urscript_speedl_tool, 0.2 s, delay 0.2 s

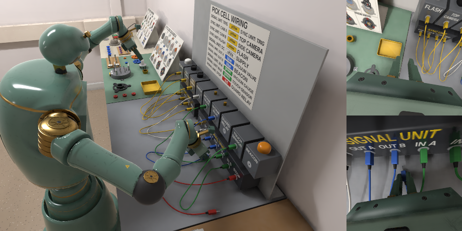R 134 723 709, 44 87 23, 46 0 -89, 12. L -183 486 1225, 48 87 14, 28 0 -96, 22. Camera 742, 0 58 81, 100 0 0

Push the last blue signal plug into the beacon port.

speedl(in_tool([-0.049, -0.003, -0.114, 0.00, 0.00, 0.00]), a=5) # right
rq_move(255) # right
speedl(in_tool([0.000, 0.000, 0.000, 0.00, 0.00, 0.00]), a=5) # left
rq_move(205) # left
